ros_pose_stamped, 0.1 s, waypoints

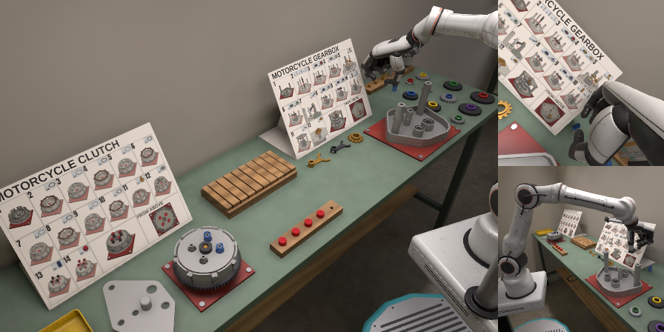R 736 -43 981, 7 -5 -100, 85 52 4, 16, tips 25 40 154, 24 93 156, 9 62 105, -14 57 94, -30 55 84. Base. Camera -429 882 1727, 73 -26 -63, -34 -94 -1
pose: {position: {x: 0.7358, y: -0.0428, z: 0.9811}, orientation: {x: 0.488, y: 0.872, z: -0.003, w: 0.043}}
gripper: {position: 0.0155}
thumb: {thumb_x: 0.0246, thumb_y: 0.0405, thumb_z: 0.1542}
index: {index_x: 0.0243, index_y: 0.0931, index_z: 0.1563}
middle: {middle_x: 0.0087, middle_y: 0.0616, middle_z: 0.1050}
ring: {ring_x: -0.0137, ring_y: 0.0565, ring_z: 0.0936}
little: {little_x: -0.0300, little_y: 0.0552, little_z: 0.0845}
base: {forward: 0.0000, left: 0.0000, turn_left: 0.000}

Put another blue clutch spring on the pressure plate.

pose: {position: {x: 0.7702, y: -0.0696, z: 0.9566}, orientation: {x: 0.526, y: 0.850, z: -0.003, w: 0.029}}
gripper: {position: 0.0159}
index: {index_x: 0.0243, index_y: 0.0927, index_z: 0.1561}
middle: {middle_x: 0.0093, middle_y: 0.0614, middle_z: 0.1043}
ring: {ring_x: -0.0138, ring_y: 0.0565, ring_z: 0.0935}
little: {little_x: -0.0301, little_y: 0.0555, little_z: 0.0842}
base: {forward: 0.0003, left: -0.0006, turn_left: 0.000}
